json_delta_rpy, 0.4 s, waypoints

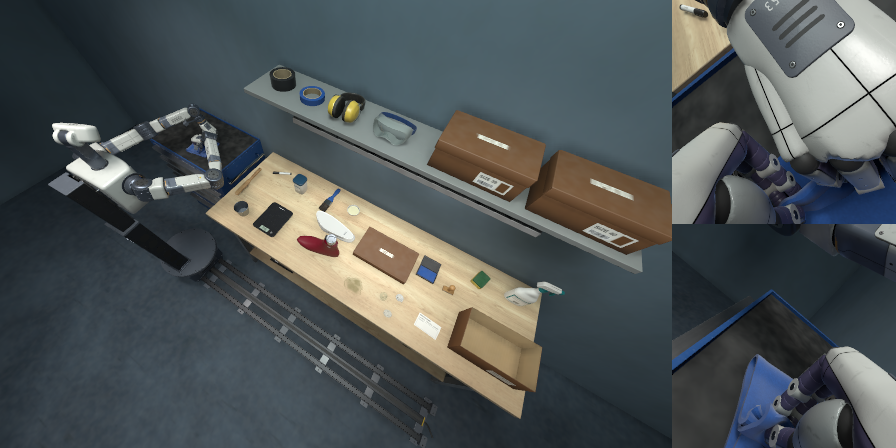R 551 -40 103, 0 31 -95, 0 95 31, 0, tips 15 37 125, 22 52 126, 4 50 127, -13 47 122, -28 49 110. L 655 -46 101, 0 31 -95, -1 95 31, 3, tips 15 -33 126, 22 -53 126, 4 -51 127, -12 -47 122, -28 -49 109. Base. Camera -183 -1455 1342, 46 20 -87, 46 -88 5

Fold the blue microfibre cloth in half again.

{"right": {"position": {"x": -0.2, "y": 0.3, "z": -0.2}, "rotation": {"roll": 0.0, "pitch": 0.1, "yaw": 0.0}, "grip": 0.45, "thumb": {"thumb_x": -0.4, "thumb_y": -20.6, "thumb_z": -1.6}, "index": {"index_x": -1.0, "index_y": 24.3, "index_z": -1.1}, "middle": {"middle_x": 0.0, "middle_y": 26.3, "middle_z": -2.3}, "ring": {"ring_x": -0.6, "ring_y": 25.2, "ring_z": 0.5}, "little": {"little_x": 0.0, "little_y": 28.2, "little_z": 0.1}}, "left": {"position": {"x": 0.3, "y": 0.4, "z": 0.0}, "grip": 0.47, "thumb": {"thumb_x": -0.9, "thumb_y": 17.5, "thumb_z": -1.6}, "index": {"index_x": -1.2, "index_y": -24.3, "index_z": -1.0}, "middle": {"middle_x": 0.0, "middle_y": -27.2, "middle_z": -0.6}, "ring": {"ring_x": -0.4, "ring_y": -25.5, "ring_z": 0.3}, "little": {"little_x": -0.2, "little_y": -28.4, "little_z": 0.1}}, "base": {"forward": 0.0, "left": -0.1, "turn_left": 0.0}}
